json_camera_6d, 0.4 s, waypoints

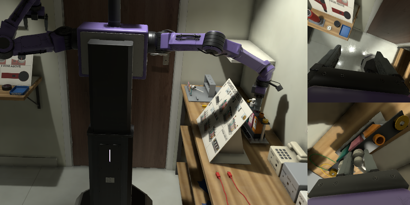R 548 24 1663, -5 91 41, -44 35 -83, 31. L -651 -418 1749, -20 64 74, 97 2 24, 94. Base. Camera 828, 5 -91 -41
{"right": {"position": [0.548, 0.024, 1.663], "rotation": [0.897, 0.221, -0.383, -0.440, 0.351, -0.827], "gripper": 0.031}, "left": {"position": [-0.651, -0.418, 1.749], "rotation": [-0.143, -0.766, 0.626, 0.970, 0.018, 0.244], "gripper": 0.094}, "base": [0.000, 0.000, 0.000]}

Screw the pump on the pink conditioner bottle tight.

{"right": {"position": [0.548, 0.024, 1.663], "rotation": [0.664, 0.337, -0.668, -0.746, 0.241, -0.621], "gripper": 0.000}, "left": {"position": [-0.651, -0.418, 1.749], "rotation": [-0.143, -0.766, 0.626, 0.970, 0.018, 0.244], "gripper": 0.094}, "base": [0.000, 0.000, 0.000]}
